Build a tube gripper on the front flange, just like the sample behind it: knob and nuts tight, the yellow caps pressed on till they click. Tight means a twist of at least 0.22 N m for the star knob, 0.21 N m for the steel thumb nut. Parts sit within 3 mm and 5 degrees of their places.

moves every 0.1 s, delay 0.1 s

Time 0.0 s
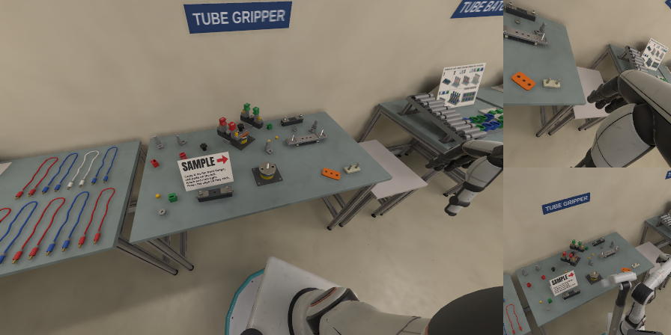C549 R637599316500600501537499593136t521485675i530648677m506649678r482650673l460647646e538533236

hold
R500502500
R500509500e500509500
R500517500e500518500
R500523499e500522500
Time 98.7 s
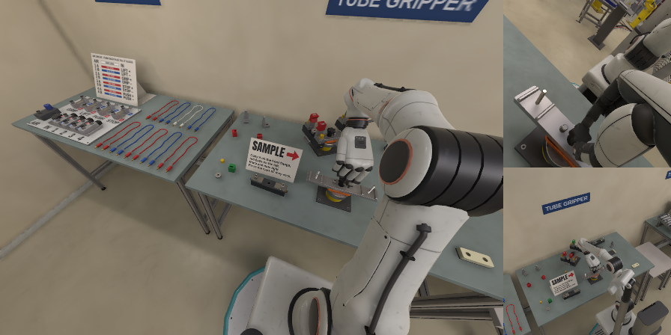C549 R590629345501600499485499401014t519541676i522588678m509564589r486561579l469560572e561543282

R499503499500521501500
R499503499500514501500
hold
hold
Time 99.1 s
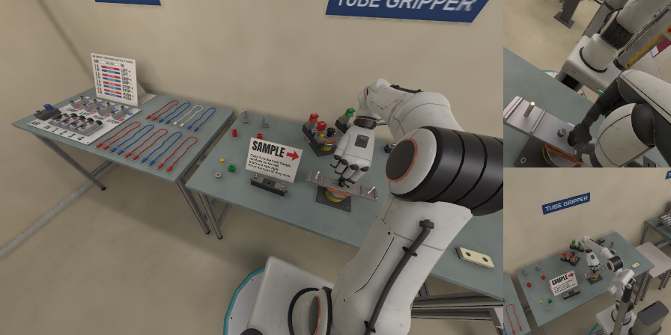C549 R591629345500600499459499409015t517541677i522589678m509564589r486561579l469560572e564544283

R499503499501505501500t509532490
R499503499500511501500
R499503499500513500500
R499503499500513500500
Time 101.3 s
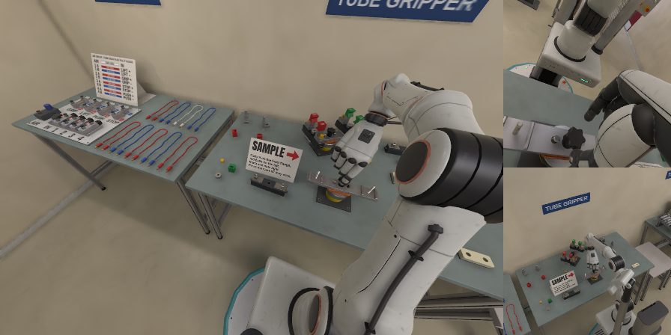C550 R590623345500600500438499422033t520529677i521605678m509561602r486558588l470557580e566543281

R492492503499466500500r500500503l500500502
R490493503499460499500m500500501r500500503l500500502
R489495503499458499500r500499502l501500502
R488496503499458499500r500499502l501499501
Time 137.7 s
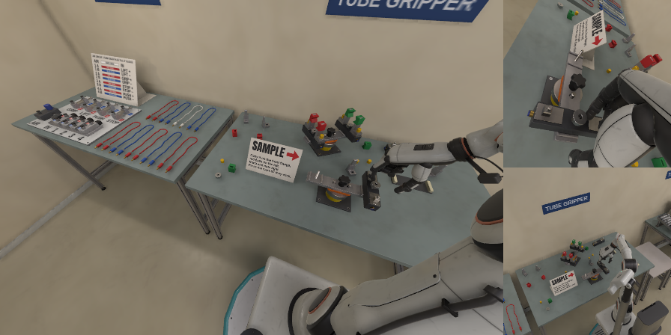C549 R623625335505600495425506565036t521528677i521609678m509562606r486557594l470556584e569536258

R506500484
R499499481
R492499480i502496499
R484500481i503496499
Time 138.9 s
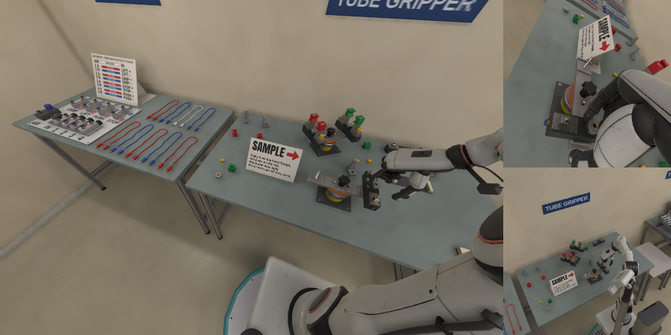C549 R617625330505600495425507565036t521528677i523608679m509562606r486557594l470556584e564534253

R519499512i498497500
R519499504i499495500
R517499497i500494500
R511499490
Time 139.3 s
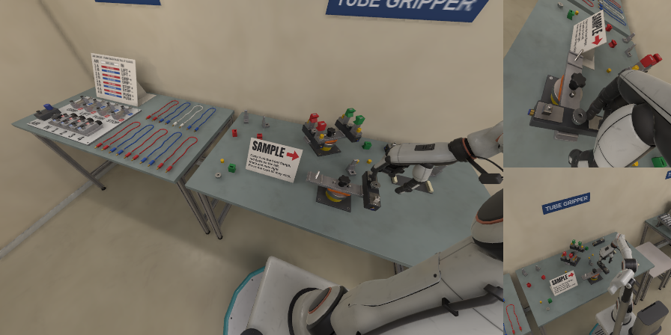C549 R624625335504600495425506565036t521528677i520609679m509562606r486557594l470556584e570536258

R506500484
R499500482
R492501481i501498499
R484501483i502500500
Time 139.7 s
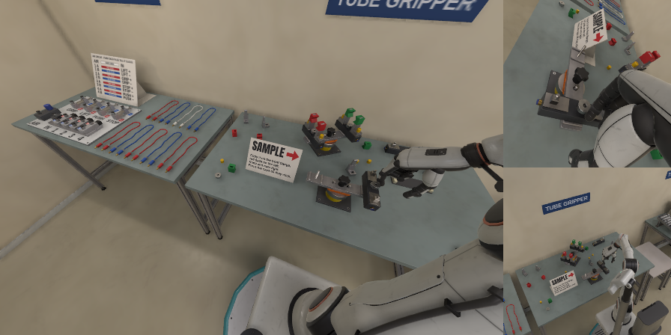C549 R627625330505600496425506566034t521528677i520605678m509562605r486557594l470556584e569536256

R479501487i502504500
R479500496i501507501
R481499503i500508501
R486499510i499506501
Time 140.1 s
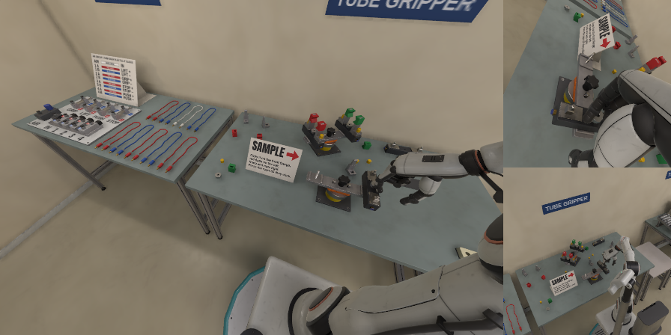C549 R621625325505600497425506566033t521528677i523602677m509562606r486557594l470556584e563534252

R492500515
R500500519i499500500
R505499520i499498500
R505499512
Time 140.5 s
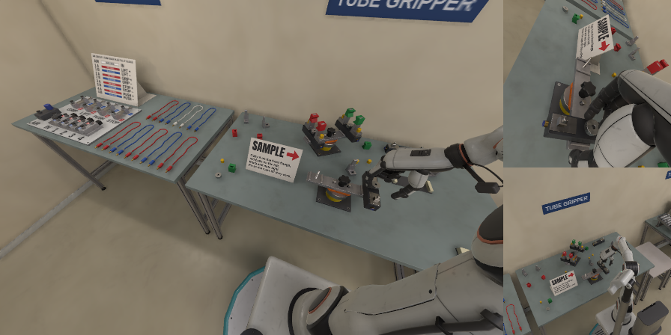C549 R617625330505600495425507566036t521528677i522608678m509562606r486557594l470556584e564534253

R502500503
hold
Ri500498499
hold
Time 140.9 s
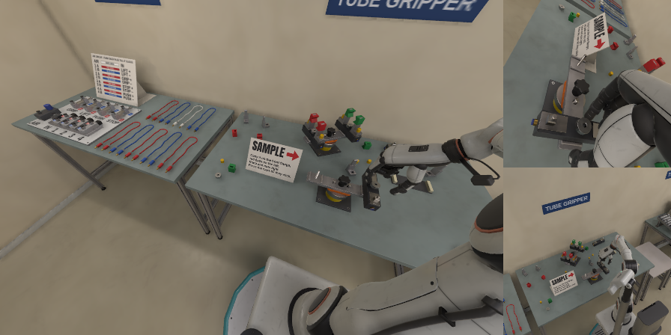C549 R618625334505600495425507565035t521528677i521607678m509562606r486557594l470556584e566535255

Ri500497499
R504499501
R512500503i500497500
R518501503
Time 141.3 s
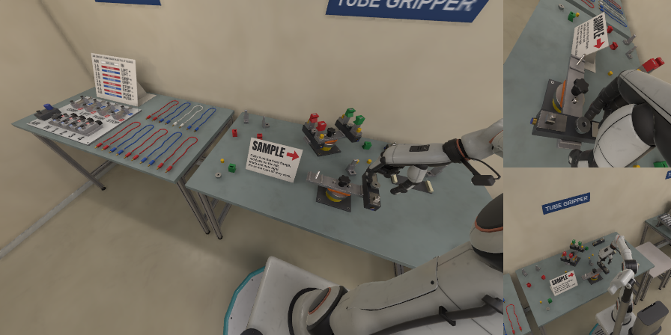C549 R620625335505600496425506566035t521528677i521607678m509562606r486557594l470556584e566535256

R519500499
R515499493i500496500
R510500488i500497500
R503500484i500501500
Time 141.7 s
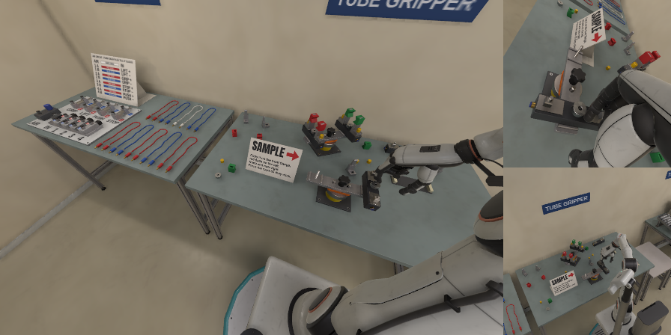C549 R627625334505600496425506566034t521528677i521604678m509562605r486557594l470556584e571537258

R496500481
R488500481
R481500484
R479500492i501507501
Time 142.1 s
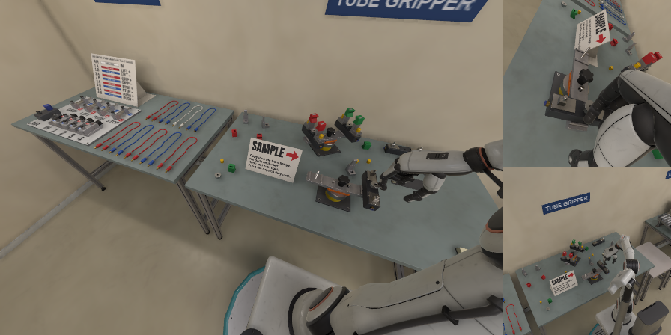C549 R625625326505600497425506566031t521528677i521599677m509562605r486557594l470556584e567535254

R479501500i500508501
R483501507i500509502
R488500513i499510502
R495500517i499509501
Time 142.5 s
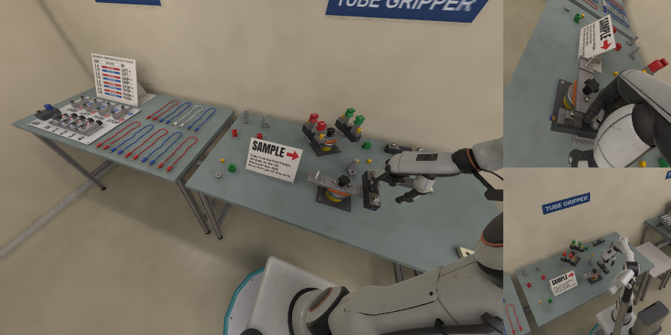C549 R618625327505600496425506566034t521528677i523603678m509562606r486557594l470556584e563534252

R503500519
R510500517i498502499
R515500513i498498499
R517500507i499496499
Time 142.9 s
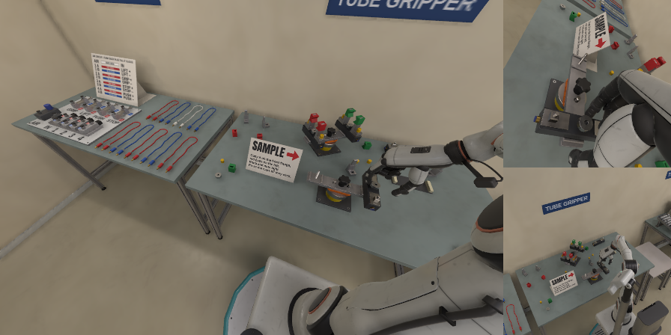C549 R620625334505600495425507565038t521528677i521612678m509562606r486557594l470556584e566535255

R516499501i500495500
R512498494i501495500
R509499488
R503499485
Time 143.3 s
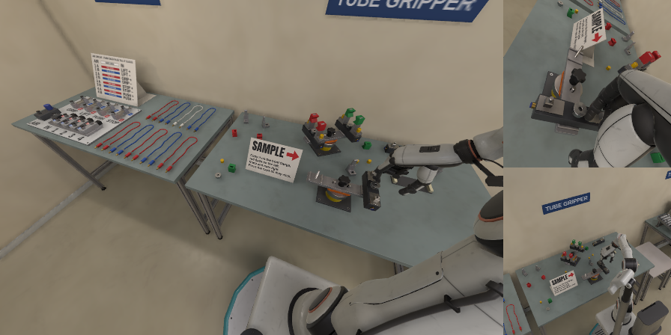C549 R626625334505600496425506566036t521528677i521607678m509562606r486557594l470556584e571536258

R496500482
R489500483i500498500
R482499485i502499500
R479500492i501504501
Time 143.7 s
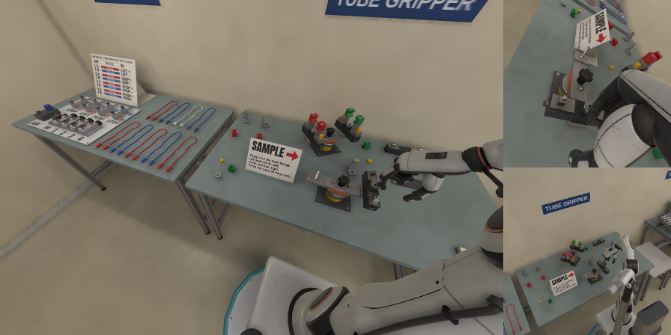C549 R626625328505600497425506566032t521528677i521600677m509562605r486557594l470556584e567535254

R479500499i501508501
R482500507i500510502
R488500514i499511501
R496500517i498510501
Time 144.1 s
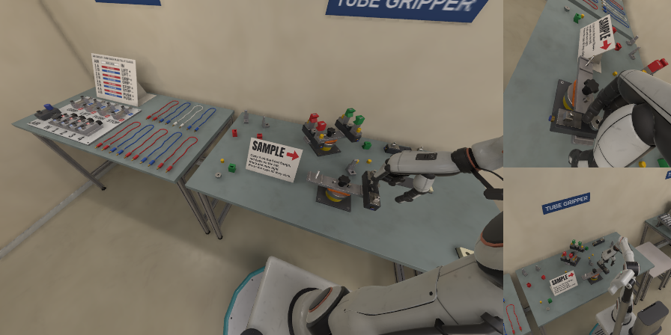C549 R619625327505600496425506566032t521528677i523600678m509562606r486557594l470556584e563534252

R505499519i497508500
R512499518
R516500514i498499500
R516501507i500497500
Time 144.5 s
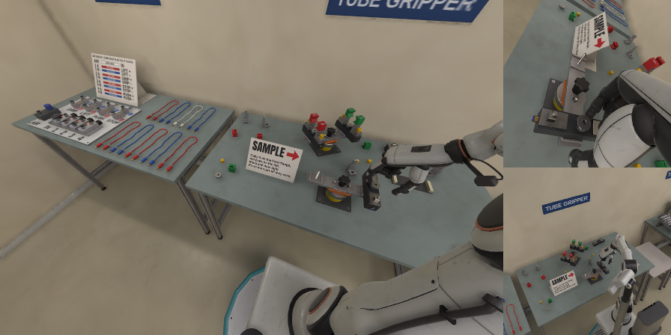C549 R621625335505600495425507565038t521528677i521611678m509562606r486557594l470556584e566535256

R516500500i501495500
R513499493i501495500
R508499487
R501499484i500498500
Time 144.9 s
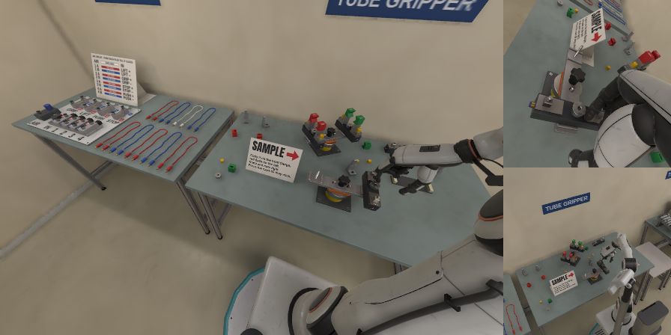C549 R626625335504600496425506566036t521528677i521607678m509562606r486557594l470556584e571537258

R495500482
R488500481
R482500484i502501500
R479500491i501505500
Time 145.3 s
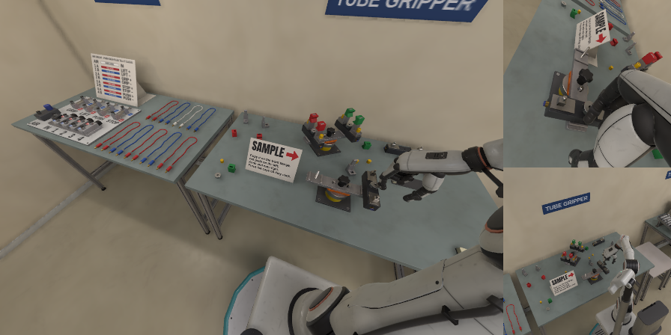C549 R625625327505600497425506566031t521528677i521599677m509562605r486557594l470556584e567535255

R480500499i500508501
R484500507i500510501
R489499514i499511501
R495500520i498510501
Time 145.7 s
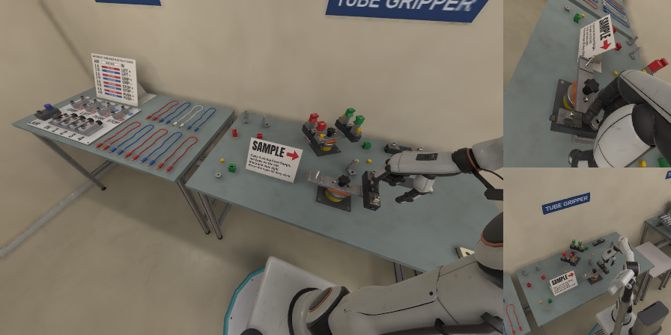C549 R618625327505600496425507566033t521528677i523602678m509562606r486557594l470556584e563534252

R502500526i497508501
R506501522
R503500510i499498500
Ri500495499
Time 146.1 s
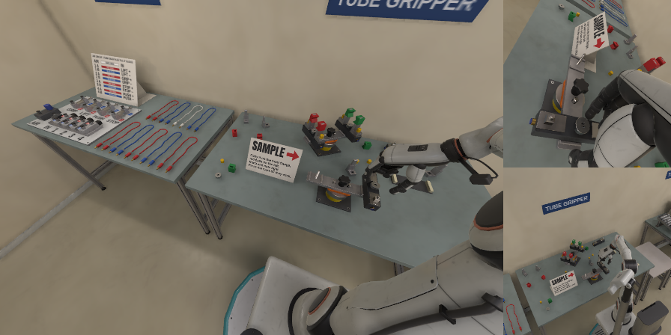C549 R618625335505600495425507565037t521528677i521611679m509562606r486557594l470556584e566535256

Ri501495499
R500500500
R504499500
R510498499
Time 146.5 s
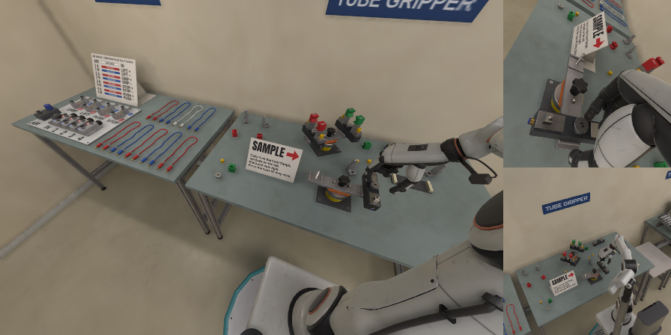C549 R619625336505600496425506566035t521528677i522606678m509562606r486557594l470556584e566535256

R515497497
R516498496
R514499492i500497500
R510500486i500496500
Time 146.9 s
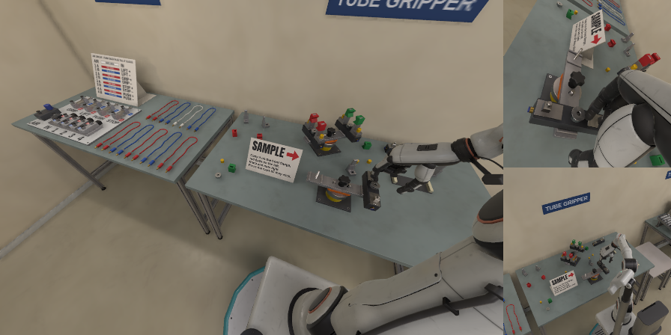C549 R625625335505600496425506566036t521528677i521607678m509562606r486557594l470556584e570536258

R503499482
R497499481
R490499482
R483499485
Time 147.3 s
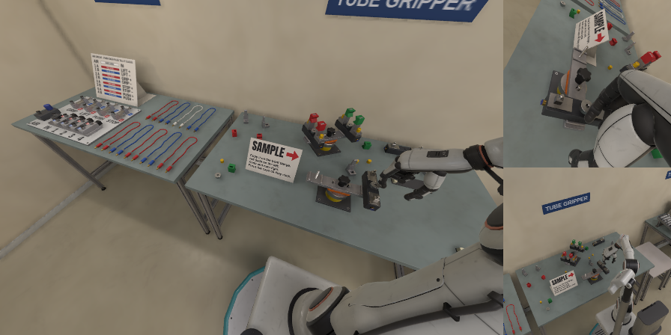C549 R627625328505600496425506566033t521528677i521602677m509562605r486557594l470556584e569535255

R481499491
R481500499i500503501
R484499507i500504501
R489500513i500503501
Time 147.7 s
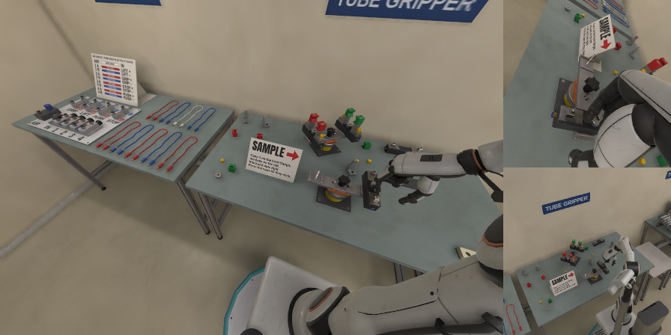C549 R619625325505600496425507566034t521528677i522603678m509562605r486557594l470556584e563534251

R495501517i499503500
R502501522i498505500
R507501520i498505500
Ri498500500
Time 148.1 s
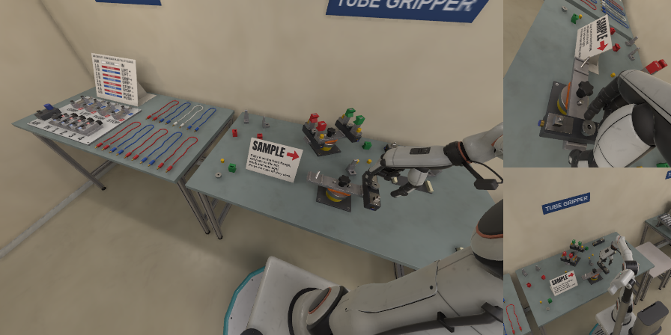C549 R618625333505600495424507565036t521528677i522608679m509562606r486557594l470556584e565534254

R502500501i499498500
Ri500497500
Ri500497499
Ri500496499
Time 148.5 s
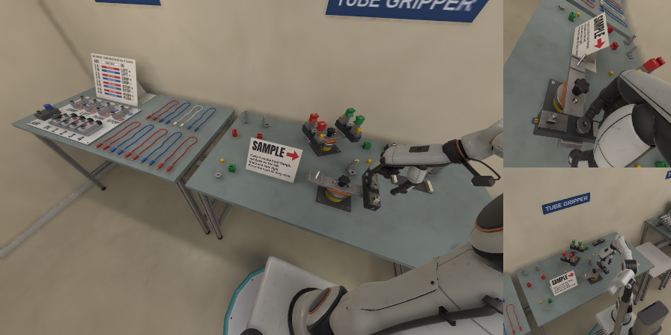C549 R619625334505600496425506566036t521528677i521608678m509562606r486557594l470556584e566535256

Ri500496499
hold
R501498499i501496500
Ri501495500
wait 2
R506500502i500494499
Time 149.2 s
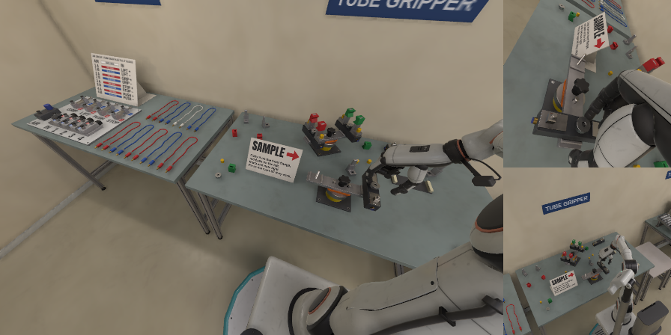C549 R619625334505600496425506566036t521528677i521607678m509562606r486557594l470556584e566535255

R513500504
R517500501i500493499
R517500495
R512500489
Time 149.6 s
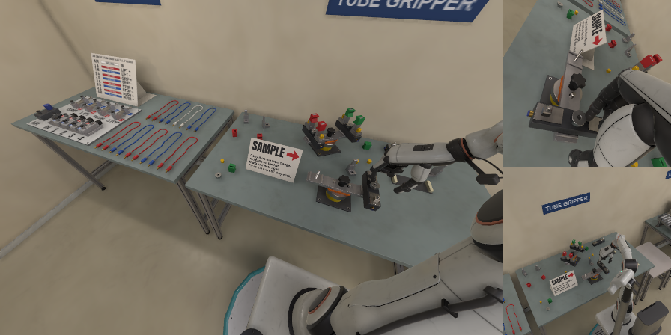C549 R623625335505600496425506566035t521528677i521605678m509562606r486557594l470556584e569536258

R507501485
R499500483
R493500482i501499500
R486500483
